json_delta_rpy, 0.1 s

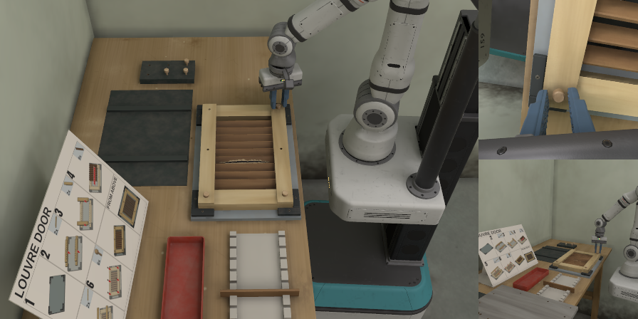R 323 -58 55, 0 0 -100, 95 31 0, 22. Base. Camera 374 1135 1175, 3 -66 -75, -100 -5 0

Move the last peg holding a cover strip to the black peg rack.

{"arm": {"position": {"x": 0.8, "y": 0.3, "z": -2.2}}}
